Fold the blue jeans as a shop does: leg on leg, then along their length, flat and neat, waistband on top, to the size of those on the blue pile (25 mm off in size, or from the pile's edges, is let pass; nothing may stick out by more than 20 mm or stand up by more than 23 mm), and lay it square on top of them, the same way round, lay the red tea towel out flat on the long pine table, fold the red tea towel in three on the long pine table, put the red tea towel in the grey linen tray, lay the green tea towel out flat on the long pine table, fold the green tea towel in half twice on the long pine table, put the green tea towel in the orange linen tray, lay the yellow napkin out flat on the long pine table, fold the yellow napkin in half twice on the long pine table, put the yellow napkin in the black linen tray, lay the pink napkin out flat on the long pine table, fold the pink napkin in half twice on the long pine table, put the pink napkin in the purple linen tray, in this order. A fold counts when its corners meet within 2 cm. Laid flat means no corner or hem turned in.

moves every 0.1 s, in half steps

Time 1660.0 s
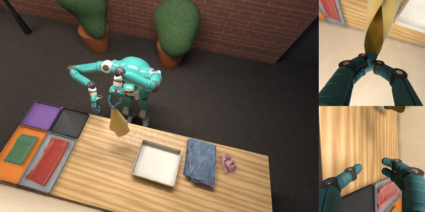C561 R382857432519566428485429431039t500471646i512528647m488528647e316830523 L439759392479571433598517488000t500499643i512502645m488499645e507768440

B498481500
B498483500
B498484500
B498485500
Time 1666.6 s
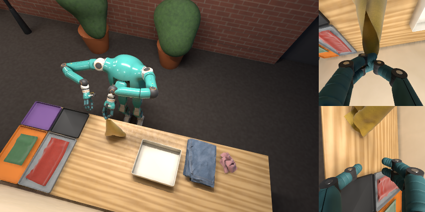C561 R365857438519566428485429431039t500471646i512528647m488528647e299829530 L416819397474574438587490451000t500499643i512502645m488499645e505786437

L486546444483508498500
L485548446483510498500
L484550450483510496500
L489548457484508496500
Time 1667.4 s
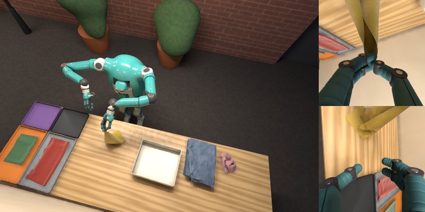C561 R365857438519566428485429431039t500471646i512528647m488528647e299829530 L411837379469562428580476445000t500499643i512502645m488499645e503799432

hold
hold
L500500500
hold
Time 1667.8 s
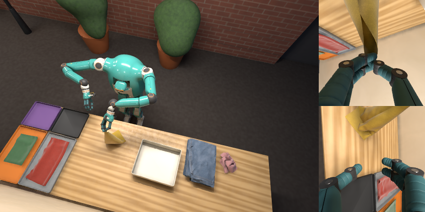C561 R365857438519566428485429431039t500471646i512528647m488528647e299829530 L411837378469562428580476445000t500499643i512502644m488499645e503799432

hold
hold
hold
hold
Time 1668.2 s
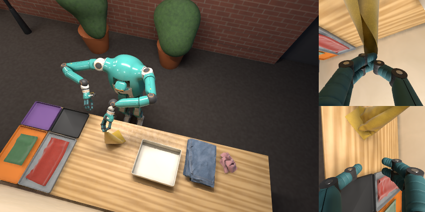C561 R365857438519566428485429431039t500471646i512528647m488528647e299830530 L411837378469562428580476445000t500499643i512502644m488499645e503799432

hold
hold
hold
hold
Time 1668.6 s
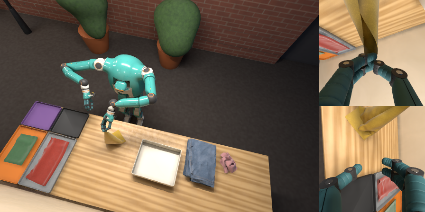C561 R365857438519566428485429431039t500471646i512528647m488528647e299830530 L411837378469562428580476445000t500499643i512502644m488499645e503799432

hold
L500500500500500498500
hold
hold
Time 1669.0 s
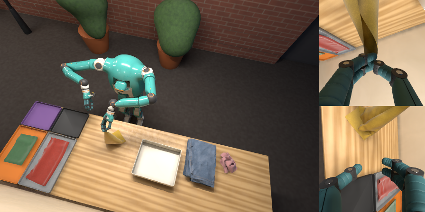C561 R365857438519566428485429431039t500471646i512528647m488528647e299830530 L411837378469562428580475445000t500499643i512502644m488499645e503799432

hold
hold
hold
hold
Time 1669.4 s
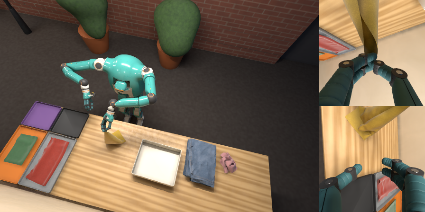C561 R365857438519566428485429431039t500471646i512528647m488528647e299830530 L411837378469562428580475445000t500499643i512502644m488499645e503799432

R503502497499502496500t500497500i500502500m500502500 L500496500
R507504496498504492500t500490500i500510500m500510500 L502492500
R513508495499508488500 L502486500
R519512493498510484500 L500482500
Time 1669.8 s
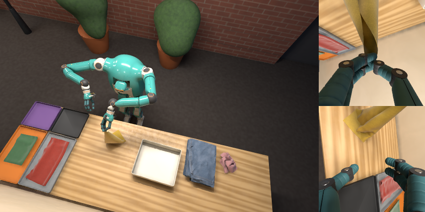C561 R367858437520564426477430433055t500463646i512536647m488536647e299832529 L411835378469562428580475445000t500499643i512502644m488499645e503798433

R524516490497512478500 L500476500502500500500
R526516487498514476500 L502472500
R526518487498516474500 L502470500
R527520485498516474500 L501472498502500500500
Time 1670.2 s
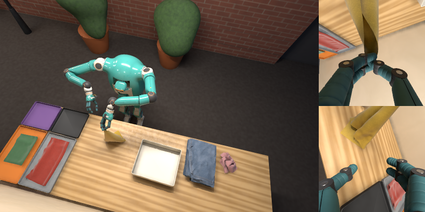C561 R373862435524559423457435437059t500462646i512538647m488538647e302843525 L411829378469563428580476445000t500499643i512502645m488499645e503796433

R529520485498514474500 L500472498
R529518485496514474500 L500472500e496480507
R527518485496516474500 L500476502502500500500
R525518486496516474500 L499476502
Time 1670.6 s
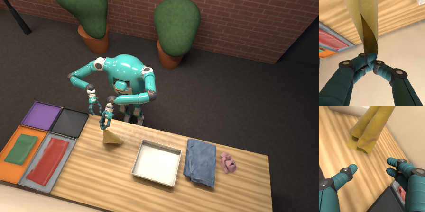C561 R379866431526552418438444445059t500462646i512538647m488538647e307856522 L412823378470564429580476444000t500499643i512502645m488499645e503792435

R525522486498516474500 L498478500
R525520484498514474500 L498472500502500500500
R524520482493510473500 L500472500
R524520482491508473500 L501476498
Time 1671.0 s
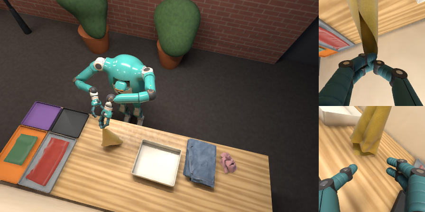C561 R385870427528544415423456453059t500462646i512538647m488538647e315870522 L411818378470565430579476444000t500499643i512502645m488499645e501790435

R524520482491504471500 L501476498
R524518480491502471500 L502474500502500500500
R522520480491504471500 L502474501
R522520482491504471500e557560529 L500476502501500498500
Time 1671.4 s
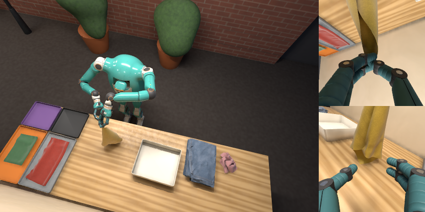C561 R390874423534532411414471457059t500462646i512538647m488538647e323881527 L412812378470565431579477444000t500500643i512502645m488499645e501788436

R524520482489502472500e571566530 L502476500
R526518479489502472500e579564526 L500476500
R525522477491504471500e582558525 L500480498502498500500
R526518479491504471500e582548523 L500474500
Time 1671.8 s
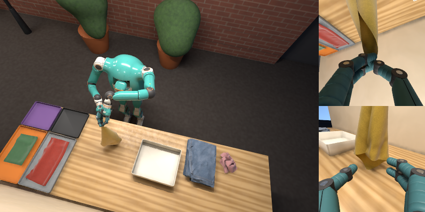C561 R396878418537518409409487461059t500462646i512538647m488538647e339895532 L412807378471566431580476444000t500500643i512502644m488499645e499786437

R523518484491504473500e573536521 L500476500502500500500
R517516487493504479500e562528518 L500484500
R512510489494502485500e546518511 L500488500
R508508492498500490500e531512507 L500494500
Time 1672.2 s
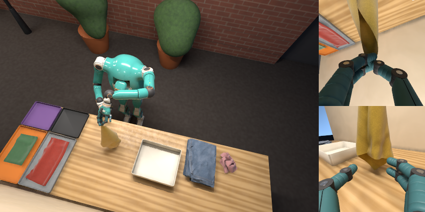C561 R399881415537508407407499463059t500462646i512538647m488538647e353901536 L412804378471567431579477444000t500500643i512502644m488499645e498784438

R503504495499500494500 L500496500
hold
hold
R500500502 L500500500
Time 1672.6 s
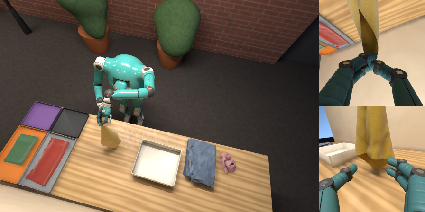C561 R399881415537507407407500463059t500462646i512538647m488538647e355901536 L412804378471567431579477444000t500500643i512502644m488499645e498783438

hold
hold
hold
hold
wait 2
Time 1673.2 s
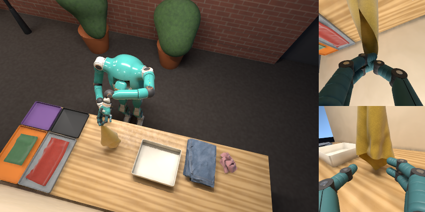C561 R399881415537507407407500463059t500462646i512538647m488538647e355901536 L412804378471567431579477444000t500500643i512502644m488499645e498783438

hold
hold
hold
hold
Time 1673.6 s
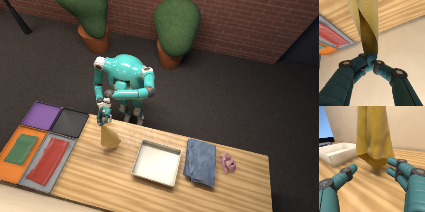C561 R399881415537507407407500463059t500462646i512538647m488538647e355901536 L412804378471567431579477444000t500500643i512502644m488499645e498783438

hold
hold
hold
hold
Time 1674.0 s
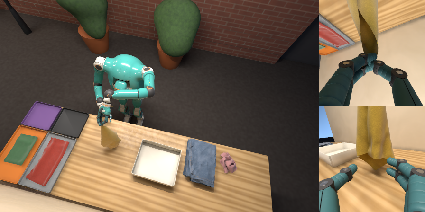C561 R399881415537507407407500463059t500462646i512538647m488538647e355901536 L412804378471567431579477444000t500500643i512502644m488499645e498783438

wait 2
R500498500500500498500t500503500i500497500m500497500 L500496500
R500494502497500495500t500505500i500495500m500495500e507504504 L499490502
R501492504495498489500t500505500i500495500e510504508 L499482504
R501490506494498483500t500505500i500495500m500494500e511504510 L500478508
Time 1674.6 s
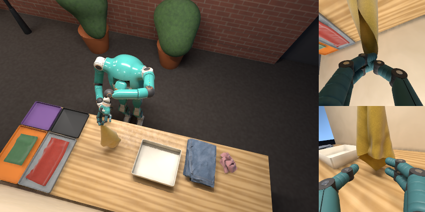C561 R399880416538504408408504462051t500466646i512534647m488534647e356902537 L412802378471567432579477444000t500500643i512502644m488499645e498783438

R501488506493496481500t500505500i500494500m500494500e509502512 L499470511
R504488507492496477500t500503499i500497499m500497499e507502513 L498470509
R501484506492496475500t500511497i500491498m500491498e498500509 L496466509
R501488506492496477500t500504499i500497499m500496499e487498505 L499470511
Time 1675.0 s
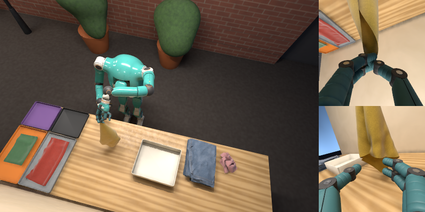C561 R400877417540492409410517459040t500471645i512528646m488528646e357902540 L411795380471567431579477444000t500500643i512502644m488499645e497779440

R503488503492496477500t500508499i500494499m500493499e480494501 L497468511
R503486503492496475500t500496502i500502501m500503501e479492497 L495464512
R503486505492498475500m500503501e477492498 L497466511
R503490505492498477500t500495501e476492496 L498470509
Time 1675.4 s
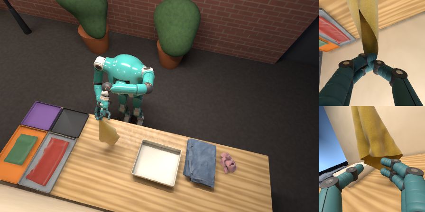C561 R400874418539480410415530456036t500473645i512526646m488526647e353901539 L411788383471567432579477444000t500500643i512502644m488499645e495776442

R503488503492496477500e477492491 L499470511
R502490501492496475500 L499468513
R502492501492496475500 L499472513
R502488501492496477500 L499472511
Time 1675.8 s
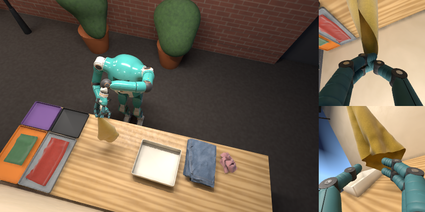C561 R401871419537467413423542451039t500471645i512527647m488527647e348899537 L410781385471567431579477444000t500500643i512502645m488499645e493773444

R502486500492496477500 L499472511
R504486499490496476500 L497472513
R504488499492496475500 L497474513
R504486499492496475500 L495476514
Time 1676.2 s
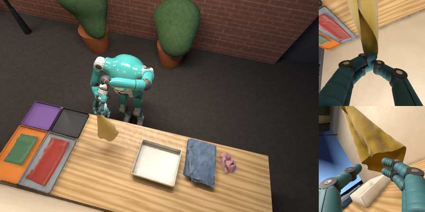C561 R401868419533456417433552446039t500471645i512527647m488527647e346898533 L410776388471567431579477444000t500500643i512502644m488499645e491770446

R504486499492496477500 L495476514
R504488499492496477500 L495478512
R503488497492498475500 L495478512
R505488495492498475500 L497474513
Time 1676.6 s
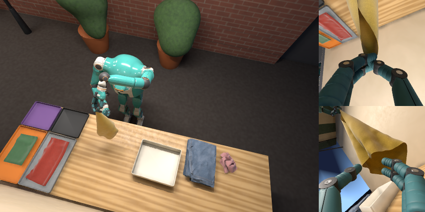C561 R402865418526446420445559442039t500471645i512527647m488527647e348898529 L409771391471567432579477444000t500500643i512502644m488499645e489768448

R505486495492496477500 L497474513
R505486495492496477500 L497476511
R505486495492496477500 L497476511
R504486493492496475500 L497476511
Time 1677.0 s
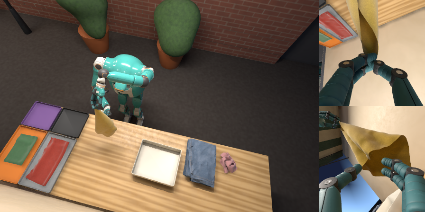C561 R403862417518437424457564436039t500471645i512527647m488527647e352898525 L408765393471567431579477444000t500500643i512502644m488499645e487765450

R504486493492496475500 L495476512
R504486493492498477500 L495476514
R504486491492498477500 L495478514
R504488491492496477500 L495480514
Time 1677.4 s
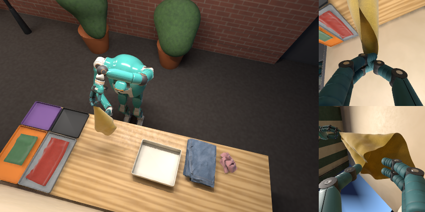C561 R403859416508430429471567432039t500471645i512527647m488527647e357899520 L407760396471567432579477444000t500500643i512502644m488499645e484763452

R504490493493496479500 L495482512
R504492493494498483500 L496486509
R503494495497498486500 L498490509
R503494497498500490500 L500492506
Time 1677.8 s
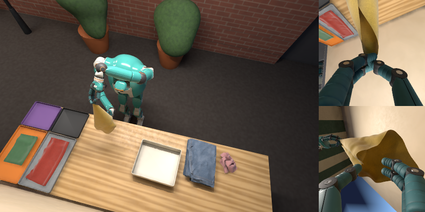C561 R404857414500427432482567428039t500471645i512527647m488527647e362899516 L406757398471567432579477444000t500500643i512502644m488499645e482761454

R502498500499500496500 L499496502
hold
hold
hold
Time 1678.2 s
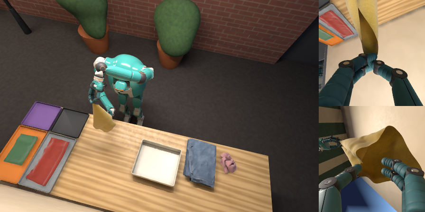C561 R404856414498426432483567428039t500471645i512527647m488527647e363899516 L406756399471567431579477444000t500500643i512502644m488499645e482761455

hold
hold
hold
hold
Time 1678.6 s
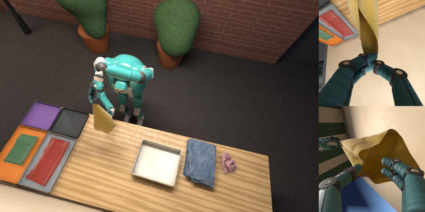C561 R404856414498426432483567428039t500471645i512527647m488527647e363899516 L406756399471567431579477444000t500500643i512502644m488499645e482761455

hold
hold
hold
hold
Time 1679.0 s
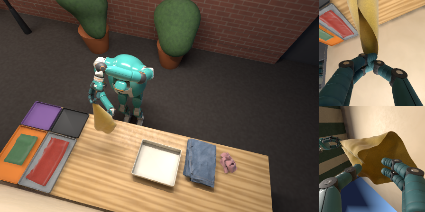C561 R404856414498426432483567428039t500471645i512527647m488527647e363899516 L406757399471567431579477444000t500500643i512502644m488499645e482761455

hold
hold
hold
hold
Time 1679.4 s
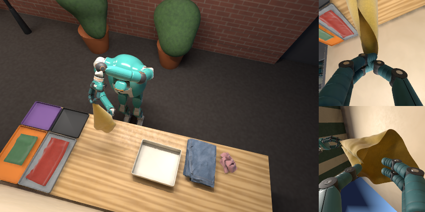C561 R404856414498426432483567428039t500471645i512527647m488527647e363899516 L406757398471567431579477444000t500500643i512502644m488499645e482761455

hold
hold
hold
hold
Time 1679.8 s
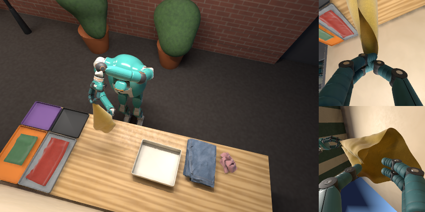C561 R404856414498426432483567428039t500471645i512527647m488527647e363899516 L406757398471567431579477444000t500500643i512502644m488499645e482761455

hold
hold
hold
hold
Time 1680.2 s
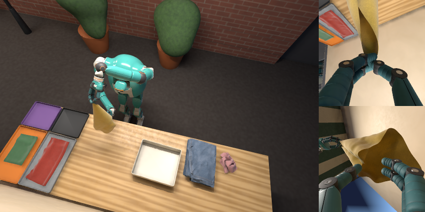C561 R404856414498426432483567428039t500471645i512527647m488527647e363899516 L406757398471567431579477444000t500500643i512502644m488499645e482761455

hold
hold
hold
hold
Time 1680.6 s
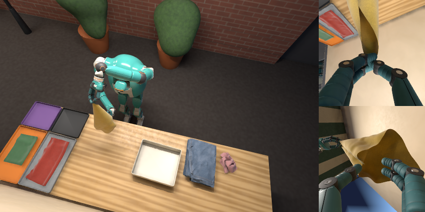C561 R404856414498426432483567428039t500471645i512527647m488527647e363899516 L406757398471567431579477444000t500500643i512502644m488499645e482761455

hold
hold
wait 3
R502496500500502500500t500502500i500498500m500498500
R501494498500504498500t500505500i500495500m500495500
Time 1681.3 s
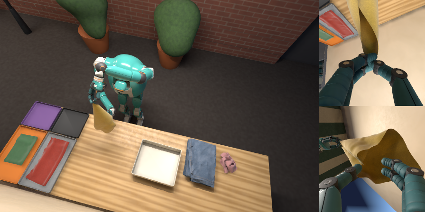C561 R404856414498426432482567428037t500472645i512527647m488526647e363899516 L406757398471567431579477444000t500500643i512502644m488499645e482761455

R503490497500508498500m500495500
R503484497500510500500t500505500i500495500m500496500
R506480499500512498500t500506499i500496499m500495499
R506478499500514498500t500502500i500499500m500499500
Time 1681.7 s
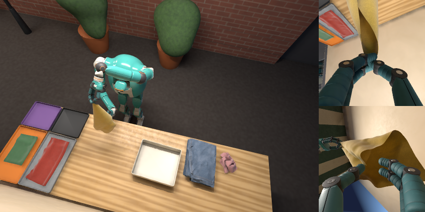C561 R405852414491426433477567429025t500479645i512521646m488521646e368900515 L406757399471567431579477444000t500500643i512502644m488499645e482761455

R507478496500516498500
R507478494500516498500
R505478497500516498500
R506478499500516498500t500499500
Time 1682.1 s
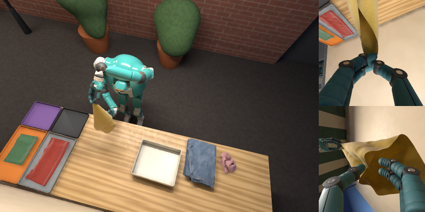C561 R406847413482426435470567432026t500478645i512521646m488521647e376900514 L406757398471567431579477444000t500500643i512502644m488499645e482761455

R506480499500514498500
R505480497500514500500
R505482497500514500500
R503486497498512499500
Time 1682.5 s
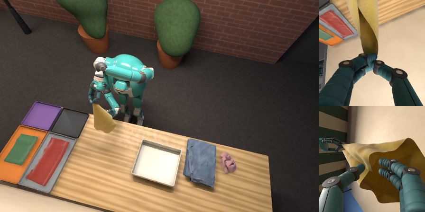C561 R407843412475426437463567435027t500478645i512521646m488521647e382899512 L406757398471567431579477444000t500500643i512502644m488499645e482761455

R502490500498508499500
R500492500500506500500
hold
hold
